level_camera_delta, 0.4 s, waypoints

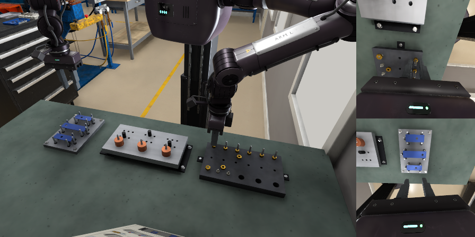R -389 388 697, 0 100 0, -99 0 16, 34. L 124 512 540, 0 100 0, 27 0 96, 18. Base. Camera 571, 0 61 79, 100 0 0

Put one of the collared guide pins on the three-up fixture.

R499500500500501500500 L500511500500499500500 B501500500
